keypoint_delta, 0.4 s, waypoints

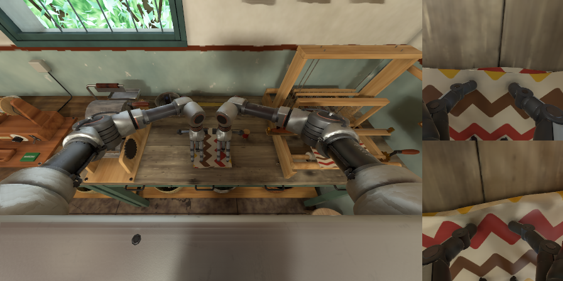R 63 659 420, 0 100 -1, -2 -1 -100, 44, tips 0 -32 144, 23 102 129, 0 30 146, -23 102 129. L -70 659 421, 0 100 -1, 2 1 100, 44, tips 0 32 145, 23 -103 129, 0 -30 146, -23 -103 129. Base. Head 0 56. Camera 1557, 0 83 56, 100 0 0

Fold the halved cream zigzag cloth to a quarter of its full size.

R501504497500499489500499511t500508500i500500500m500492500r500501500 L500504498500500488500500511t500492500i500501500m500508500r500500500 B500500500
